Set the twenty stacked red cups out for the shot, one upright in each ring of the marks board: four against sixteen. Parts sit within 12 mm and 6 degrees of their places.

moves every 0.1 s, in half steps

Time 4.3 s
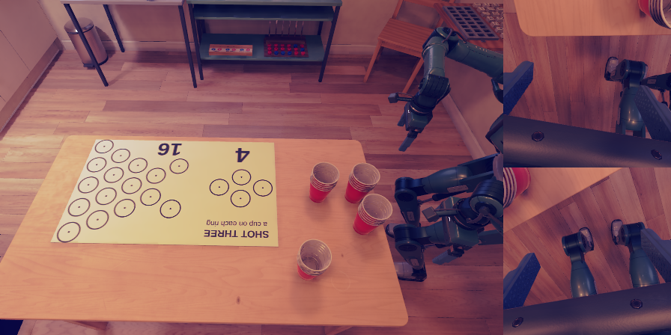C554 R628685418498600502525499597110e663637484 L621679321499600500524500597110e671656276

hold
B504501503
B514505509
B527510518
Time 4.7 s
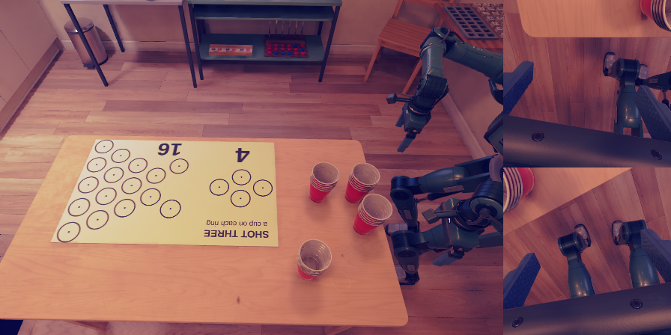C554 R625685416498600501523499597110e660637483 L619679319499600500522500597110e670656275

B540515527
B550518534
B557520538
B559522539
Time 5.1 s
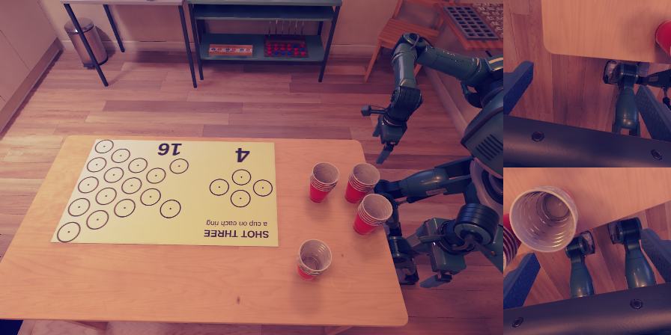C554 R600685402498600501513499599110e631637473 L604679305499600500512500599110e661656267

B557522538
B551519535
B543516530
B532512522
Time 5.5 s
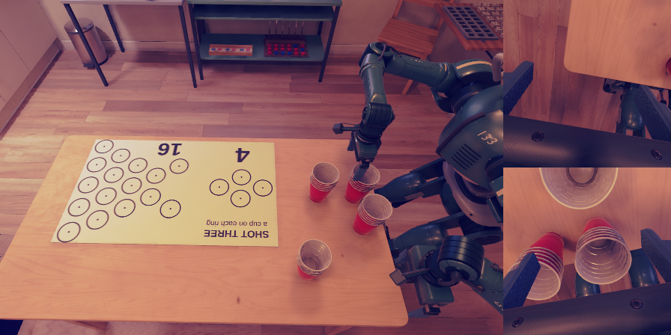C554 R578685387498600501503499600110e600637460 L591679290500600500503500600110e651656258

B519507513
hold
hold
hold
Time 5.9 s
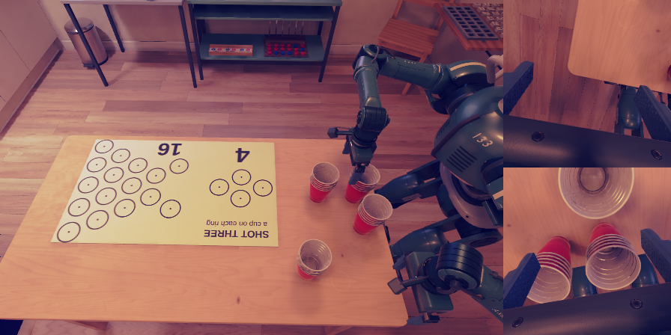C554 R576685384498600501502499600110e594637456 L590679288499600500501500600110e649656255

hold
hold
hold
hold
R502502496500498500500 L492502506
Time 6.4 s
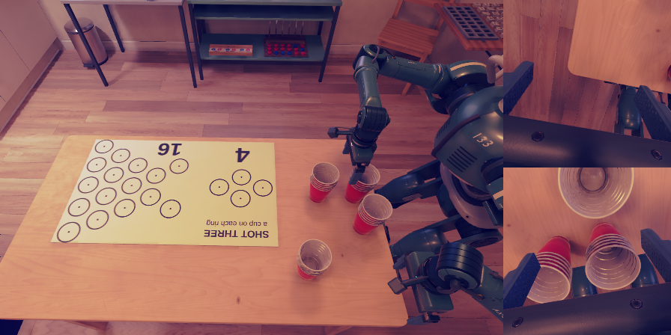C554 R576685384498600501502499600110e594637456 L590679288499600500501500600110e649656255

R508502490500496500500 L484506514
R516504482500492500500 L472508522e466504510
R522506476500488500500 L460510528e454502514
R528506468500484500500 L444514536e442506520
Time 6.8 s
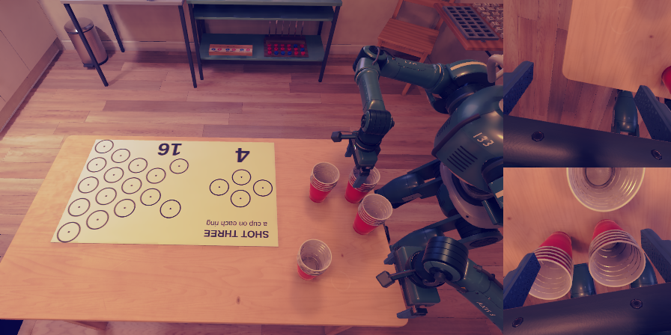C554 R578686381498600501496499600110e594637454 L584680292500600500501500600110e642657258

R534504460500480500500 L434518544e434504526
R538502454500478500500 L428520550e432492530
R542504452500478500500 L426520552e434482532
R540506454500478500500 L424520554500498502500e436480536
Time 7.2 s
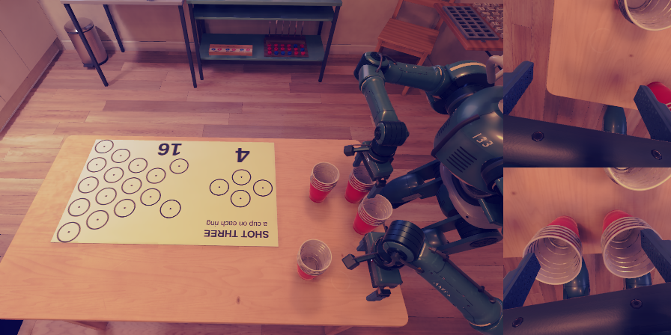C554 R586687371498600501481499598110e593637445 L570685302500600500501500600110e628656264

R536508456500478500500 L428520556e436490542
R534508462500482500500 L436520550e442498542
R530508468500484500500 L442520540e450502540
R528510472498484500500 L446520534
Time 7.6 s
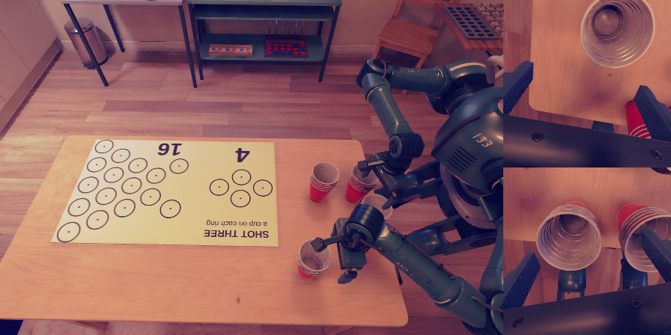C554 R593689363498600501468498595110e594638437 L556689313500600500500500600110e616655273

R524518474498486500500 L450524532
R522530478500488500500 L458534528500500500500
R518534482500490500500 L468538522
R512530490 L482532512
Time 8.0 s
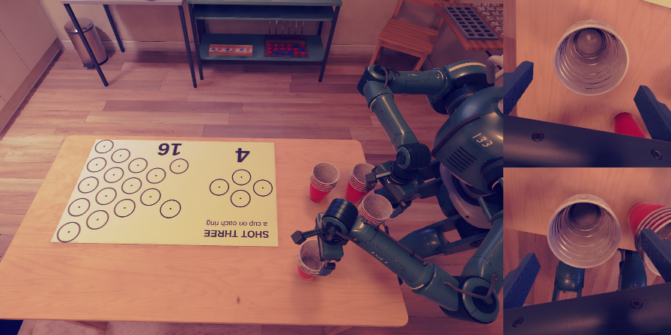C554 R598694358497600500459499591110e594640432 L547695319500600500500500600110e609657280

R504522496 L494522504
L500510502
R500504500
hold
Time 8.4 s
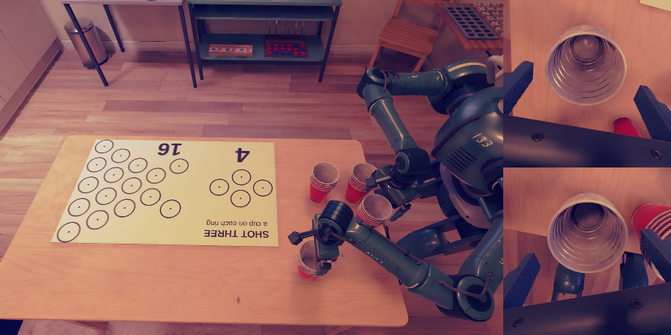C554 R598697357497600500458499591110e594642432 L546698319500600500500500600110e608658281

hold
R502508500 L500510498
R502518502 L498520498
R500530502 L498530500
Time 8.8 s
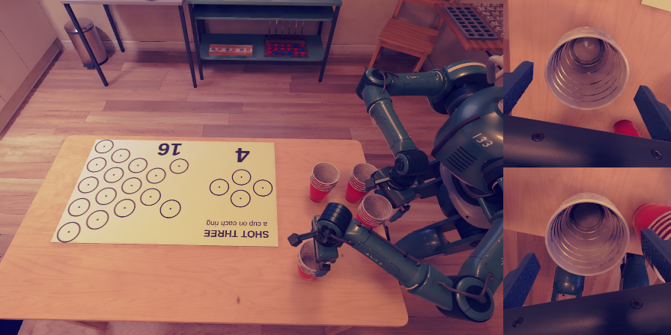C554 R599699357497600500458499591110e594643432 L546701319499600500500500600110e609659280

R498536504 L498538502
R498540502 L500542502
R498542500 L502544500
R498542500 L502542500
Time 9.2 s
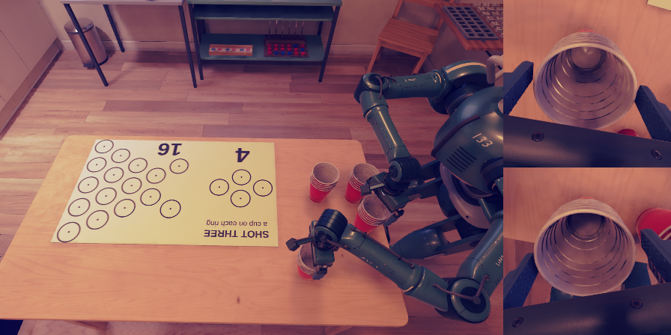C554 R598708358497600500458499591110e593647432 L546710319500600500500500600110e609663280

R500542500 L502542500
R500534500 L500534500
R500524500 L500524498
R500512498 L500510498
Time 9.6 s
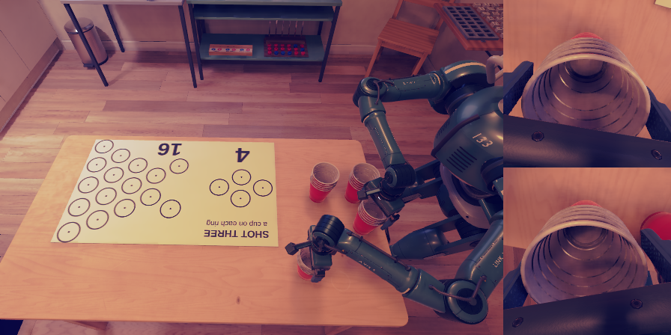C554 R598714358497600500458499591110e593651432 L546716319500600500500500600110e610666280

hold
R500500500
R500498502500498500497 L500500500500500500497
hold
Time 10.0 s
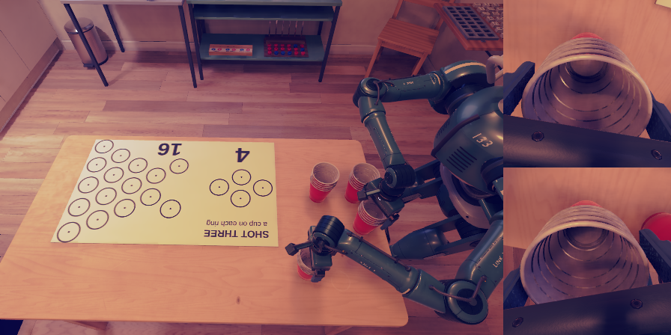C554 R598714358497600500458499591107e593651432 L546716319499600500500500600107e610666280

R500500500500500500497 L500500500500500500497
hold
R500500500500500500497 L500500500500500500497
R500500500
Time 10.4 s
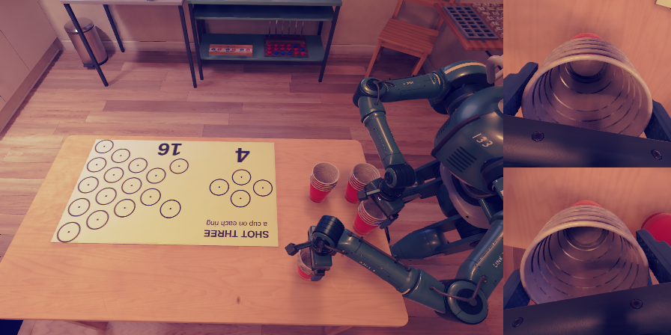C554 R598715358497600500458499591101e593651432 L546716319499600500500500600101e610666280

R500500500500500500497 L500500500500500500497
hold
R500500500500500500497 L500500500500500500497
hold
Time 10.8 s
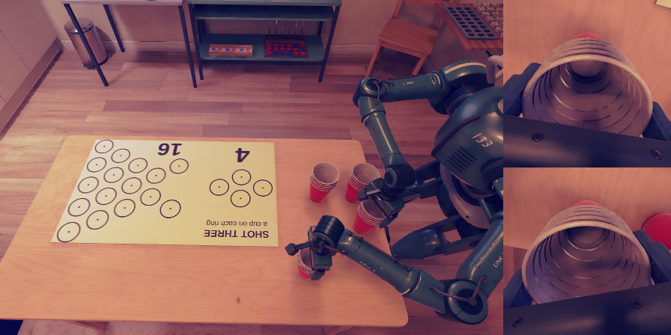C554 R598715358497600500458499591095e593651432 L546716319499600500500500600095e610666280

R500500500500500500497 L500500500500500500497
hold
R500500500500500500497 L500500500500500500497
hold
L500500500500500500497
R500500500500500500497 L500500500500500500497
R500500500500500500497 L500500500500500500497
R500500500500500500497 L500500500500500500497
R500500500500500500497 L500500500500500500497
R500498500500500500497 L500500500500500500497
R500492500500500500497 L500496500500500500497
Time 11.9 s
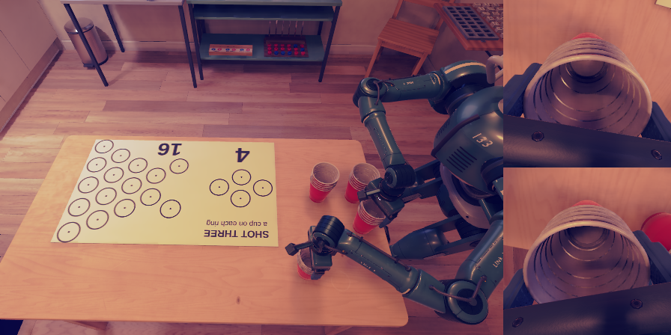C554 R598714358497600500458499591093e593651432 L546716319499600500500500600093e610666280

R500484498500500500497 L500492500500500500497
R500478498500500500497 L500486500500500500497
R500472498500500500497 L500484502500500500497
R500460498500500500497 L498484502500500500497
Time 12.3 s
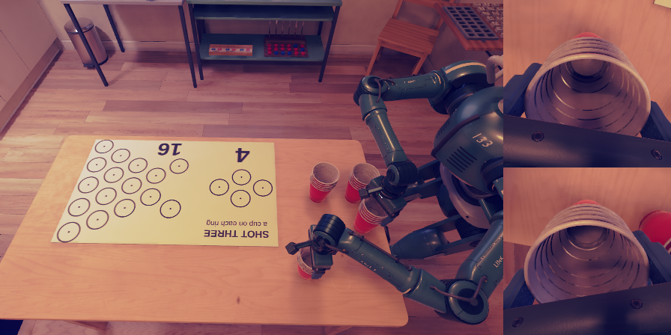C554 R598710357497600500458499591093e593649432 L546714319500600500500500600093e610665280

R498446498500500500497 L498484500500500500497
R498432500500500500497 L498482498500500500497
R500420504500500498497 L500478500500500500497
R502410504500500500497 L502472502500500500497e498482498
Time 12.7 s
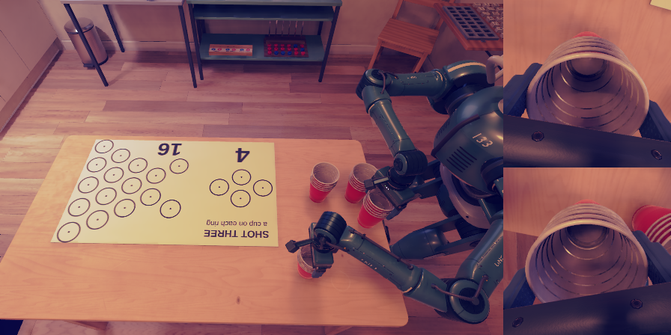C554 R598696358498600500458499591092e594642432 L546710319500600500500500600092e609664280

R502406504500500500497 L502466502500500500497
R500406502500500500497 L502456498500500500497
R496408504500502500497 L500450496500500500497
R490418518502504500497 L500446498500500500497
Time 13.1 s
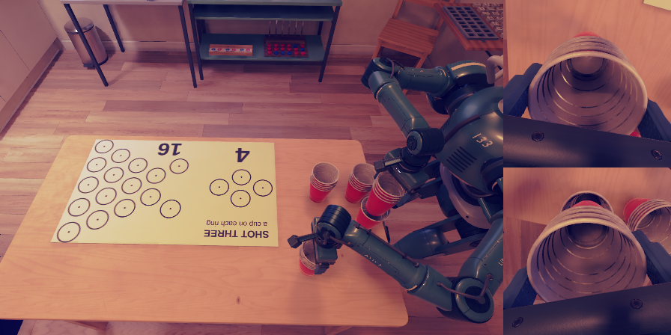C554 R598677358498600500458499591092e595632433 L546701319499600500500500600092e609659280

R484432534502506500497 L500444500500500500497
R476460556500510500497 L500444500500500500497
R474486570500512500497 L500444500500500500497
R472498578500514500497 L500444502500500500497e494466504
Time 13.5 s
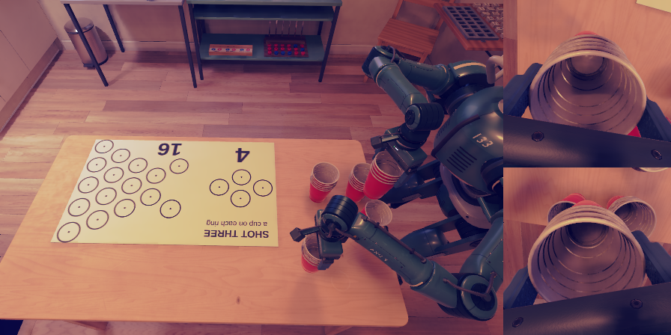C554 R594667369498600500464499593091e596628442 L546689319499600500500500600092e608655281

R472500578500514500497e504490580 L502446506500500500497e496456504
R472500578500514500497e512478580 L506448508500498500497e500454502
R470500578500514500497e514486574 L510450510500500500497e502458502
R468500574500514500497 L514452512500500500497e504460500
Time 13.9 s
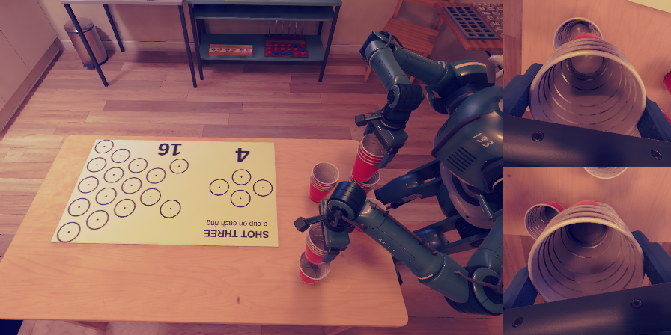C554 R588667386497600500474499597091e597626459 L547678320499600500500500600091e607646282

R468502574502514498497 L518456518500500500497e506460500
R470502572502514500497 L522462524500500500497e506462500
R470500572500514500497 L528468528500500500497e508466498
R468498574500514500497 L532478530500500500497e510470496
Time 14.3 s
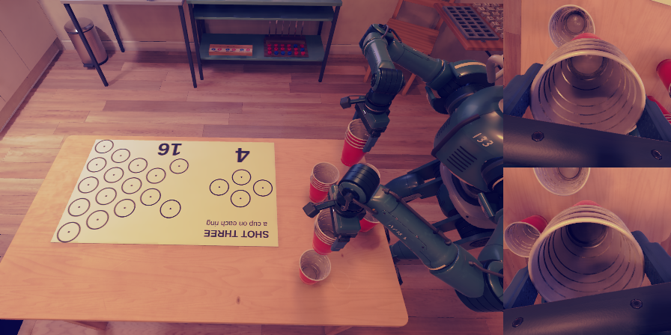C554 R582667399498600501483499599091e601628472 L551671324499600500500500600091e609638281

R468500580500514500497 L536488530500500500497e512474494
R468502580500514500497 L532494528500500498497e508484496
R470502578502514500497 L528496526500500498497
R472498570502512500497 L524498522500500500497
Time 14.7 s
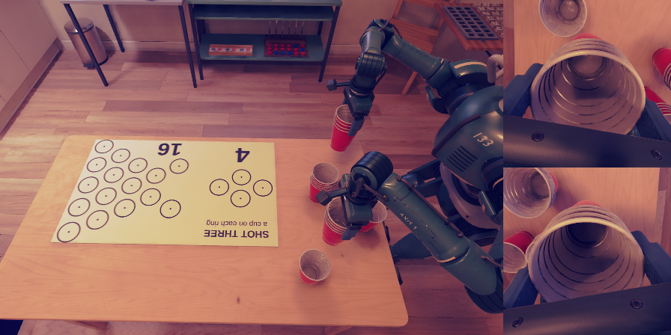C554 R576668416498600500493499600090e606630485 L558668330499600500500500600090e610634281

R476496558500510500497 L520500518500500500497
R484494542500508500497 L512500514502500500497
R490496528500504500497 L506500512502500500497
R494498514500502500497 L504500506500500500497
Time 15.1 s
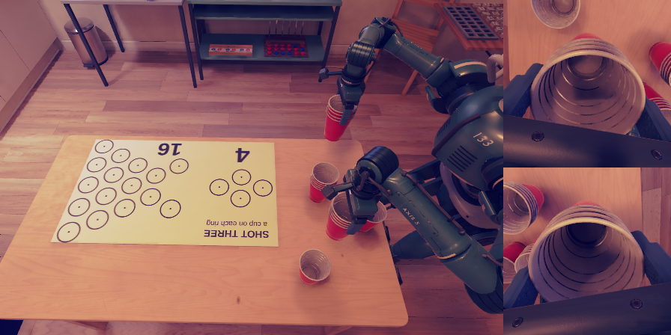C554 R571667428498600501500499600090e609632490 L562668334499600500500500600090e611634280

R498500504502500500497 L502500502500500500497
R500500500502500500497 L500500500500500500497
R500500498500500500497 L500500500500500500497
R500500498500500500497 L500500500500500500497
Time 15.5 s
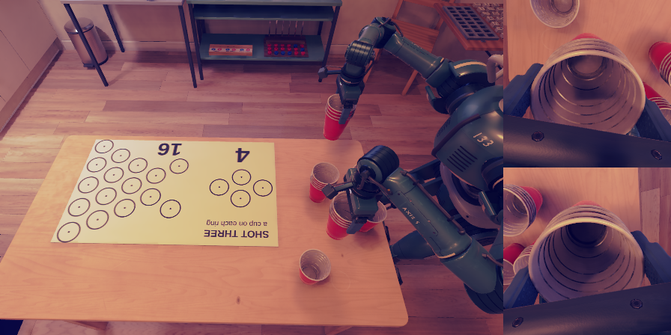C554 R571667429498600501500499600090e609632490 L562668335499600500500500600090e611634280

R500500500500500500497 L500500500500500500497
R500498500500500500497 L500500500500500500497
L500500500500500500497
R502500500500500500497 L500498500500500500497
L500498500500500500497
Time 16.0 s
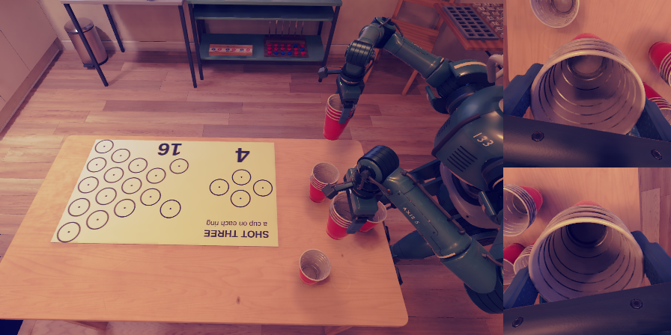C554 R571667429498600501500499600090e609632490 L562668335499600500500500600090e611634280

R502500494500498500497 L498500496
R506500484500496500500 L494500492500500500497
R512502470500492500500 L490500486
R518504456500488500500 L486500482500500500497
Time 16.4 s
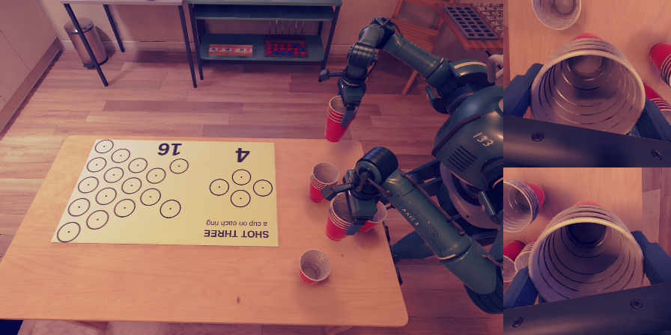C554 R572667425498600501497499600090e608631488 L561668333499600500500500600090e611634280

R524502442500484500500 L482500472
R528502430500480500497 L478500466500500500497
R530500424500478500500 L474500460
R530500426498478500500e480486448 L472502460
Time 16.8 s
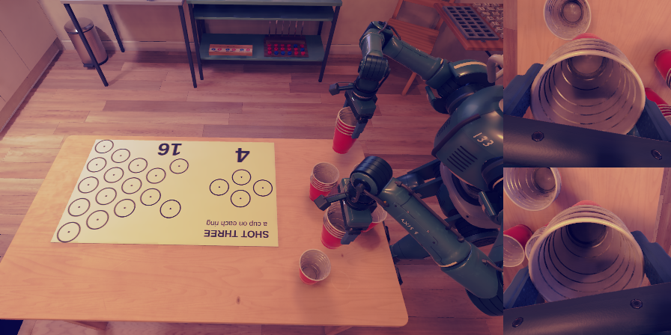C554 R578667411498600501484498599090e603630479 L556668326499600500500500600090e611635280

R530500428498478500500 L470506460498500500497
R532500426500478500497 L470510462
R532500424500478500500 L472518466
R532498424500478500500 L478528470e502506496
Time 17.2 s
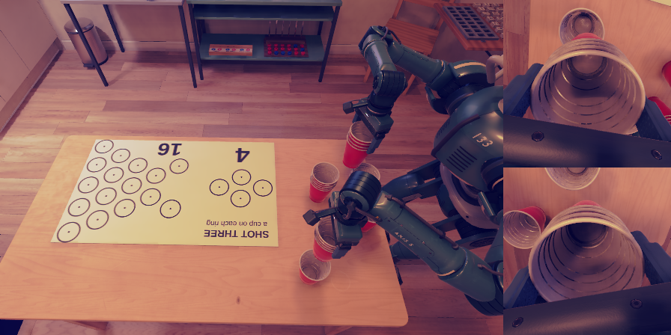C554 R584668395498600501468499595090e599628467 L550671319500600499500501600090e610637280

R530496426500478500500 L484538480e504508494
R530496426498478500500 L490542488
R532498426498478500500 L496546494500500500497
R532498426500478500500 L500546500
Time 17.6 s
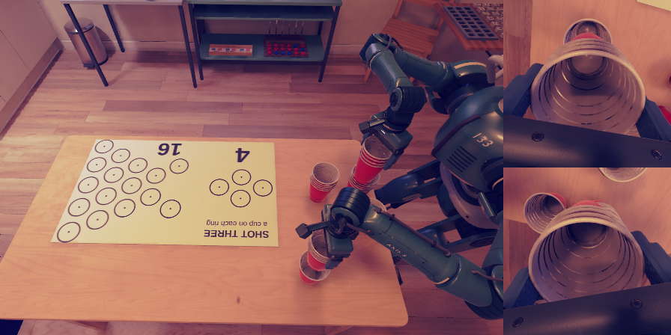C554 R590667379498600500453499588090e596626453 L548679315500600499500501600090e611639279

R532500428500478500500 L500546502
R532504430498478500500 L500546500
R528508436498482500500 L500546498
R524512446500484500500 L502546498
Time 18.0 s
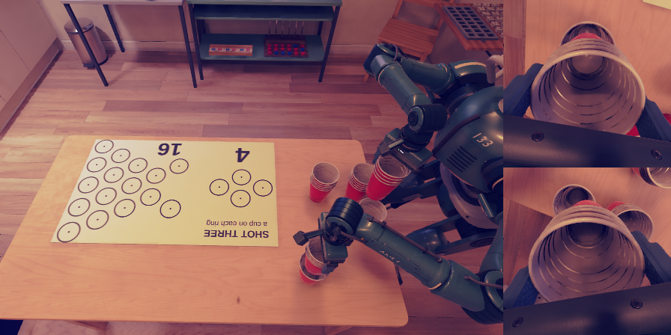C554 R597668364498600500440499580090e596626438 L548689315500600499500501600090e611644277

R514534466500490500500 L502548502
R506558482 L502548502
R500572494 L500546502
R500574498e492530502 L500540500
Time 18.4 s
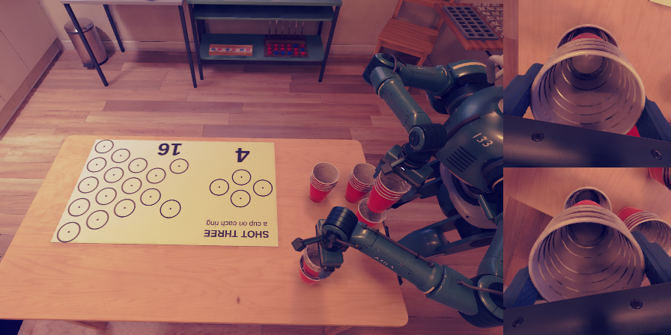C554 R599678359498600500437499577090e595631434 L548699316500600499500501600090e612648277

R500574500 L502534500e502506498
R500572500 L502528500
R500572500500498500500 L500520500
R500572500 L498516498500500500497
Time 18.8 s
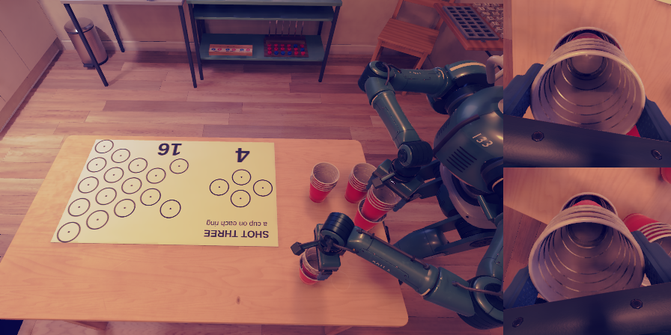C554 R599694359498600500436499577090e594638434 L548706316500600500500500600090e612650276

R500562500 L498516498
R500546502 L498516500
R500534502 L498516500
R500526502 L498514500
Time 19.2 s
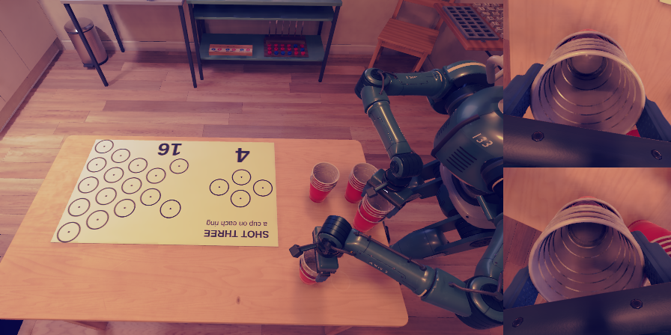C554 R599705359498600500436499577090e593644434 L548709315500600499500501600090e612651277

R502524502 L500514500
R504524502 L500514500
R502522500 L500514500
R500518500 L500512500
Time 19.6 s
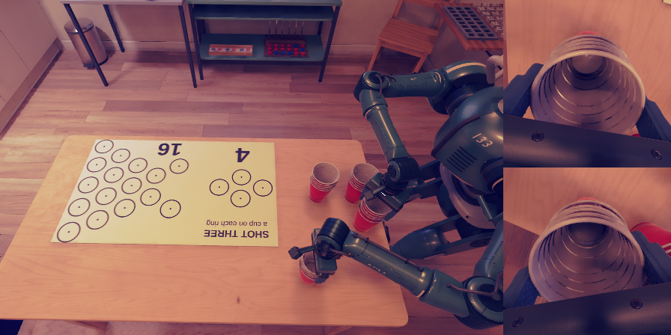C554 R599710359498600500436499577090e593647434 L548712315500600499500501600090e611652277

R500510500
hold
hold
R500500500500500500512 L500500500500500500512
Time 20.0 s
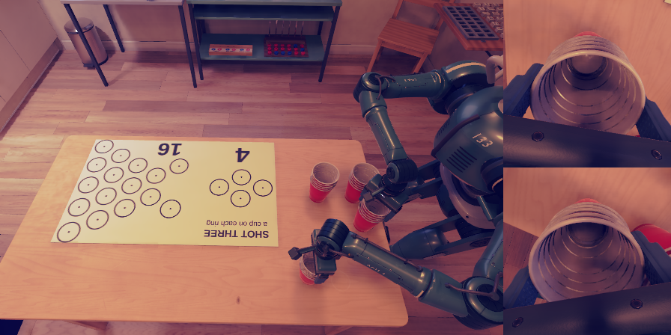C554 R599711359498600500436499577090e593647434 L548713315500600499500501600090e611653277

hold
hold
hold
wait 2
R500508500 L500506500
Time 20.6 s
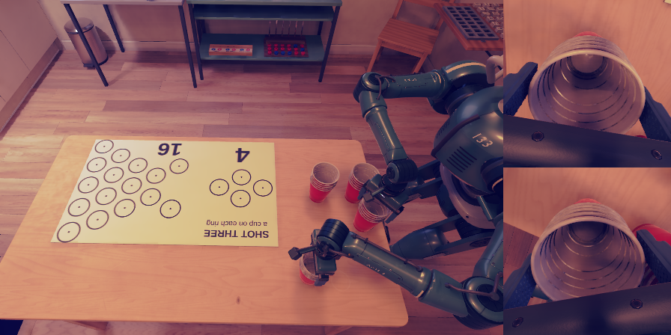C554 R599711359498600500436499577102e593647434 L548713315500600499500501600102e611653277

R498516500 L500512502
R498524500 L500520502
R498526502 L500526500
R500524502 L502524498
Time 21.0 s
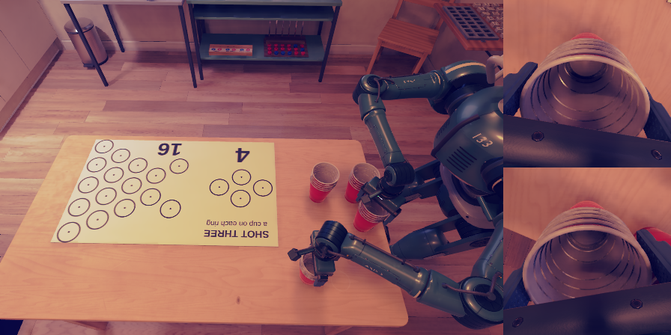C554 R599715359498600500436499577102e593650433 L548716316500600499500501600102e611654277

R500520500 L500518500
hold
L500504500
hold
hold
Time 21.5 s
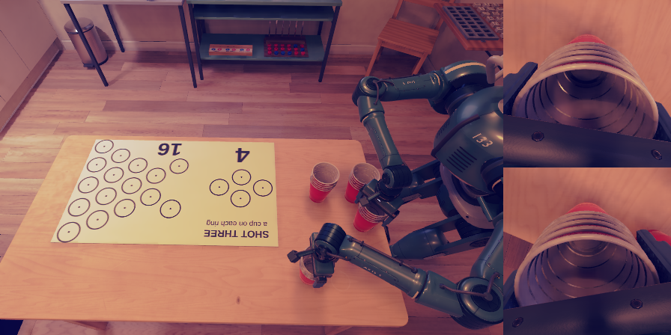C554 R599718359498600500436499577102e593651433 L548719315500600499500501600102e611655277

hold
R500500500500500500497 L500500500500500500497
hold
R500500500500500500497 L500500500500500500497
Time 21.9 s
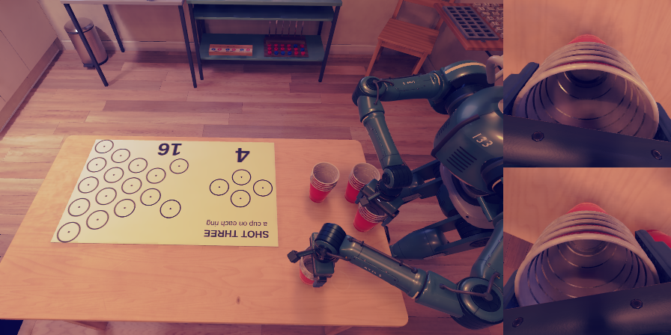C554 R599718359498600500436499577096e593651433 L548719315500600499500501600096e611655277

hold
R500500500500500500497 L500500500500500500497
hold
R500500500500500500497 L500500500500500500497
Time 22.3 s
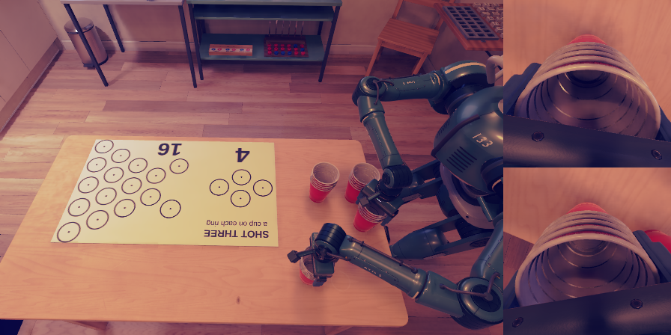C554 R599718359498600500436499577094e593651433 L548719315500600499500501600094e611655277

hold
R500500500500500500497 L500500500500500500497
R500500500500500500497 L500500500500500500497
L500500500500500500497
L500500500500500500497
R500500500500500500497 L500500500500500500497
L500500500500500500497
L500500500500500500497
L500500500500500500497
L500500500500500500497
L500500500500500500497
L500500500500500500497
R500500500500500500497 L500500500500500500497
L500500500500500500497
L500500500500500500497
L500500500500500500497
L500500500500500500497
R500496500 L500496500500500500497
R498492500 L502492500500500500497
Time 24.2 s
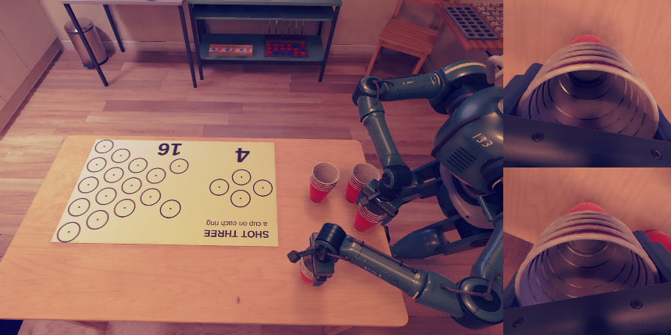C554 R599718359498600500436499577094e593651433 L548719315500600499500501600091e611655277

R498488502 L500488500502500500497
R500488502 L498486500502500500497
R502488502 L498486500500500500497
R502488500 L500486500498500500497
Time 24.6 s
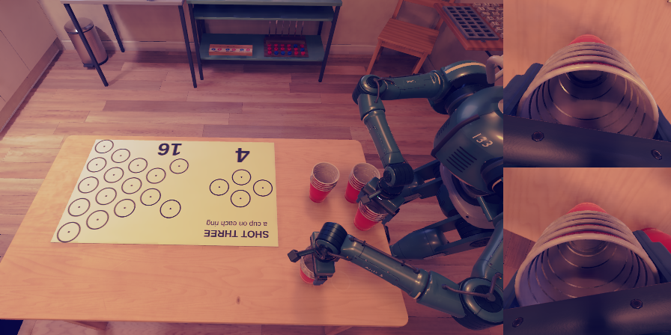C554 R599716360498600500436499577094e593649434 L548716315500600500500500600091e611654277

R502492500 L500490502500500500497
L500496502500500500497
L500500500500500500497
L500500500500500500497
R500498500 L500500500500500500497
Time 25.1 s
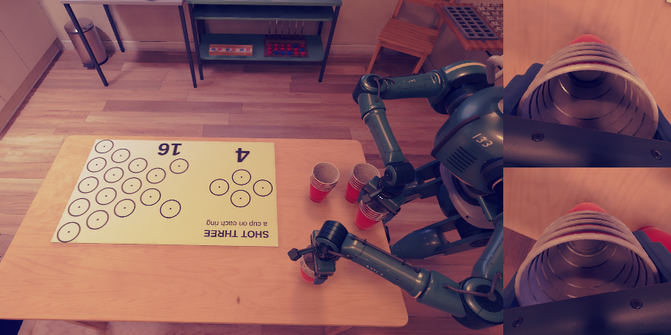C554 R599715360498600500436499577094e593649434 L548715316500600500500500600091e611654277

R500492500 L500496500500500500497
R500482500 L500494500500500500497
R500464500 L500488500500500502497
R498448502 L500482498500500500497
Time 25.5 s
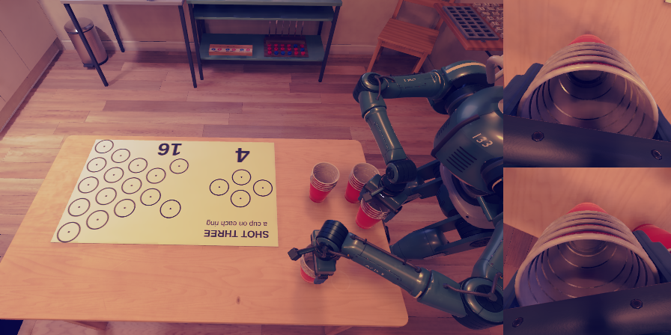C554 R599712360498600500436499577094e593647434 L548715316500600500500500600091e612654277

R498434502 L500476498500500500497
R500426500 L500474500500500500497e500484498
R500418498e502478500 L500468500500500500497e500480500
R500416496e508454498 L500462500
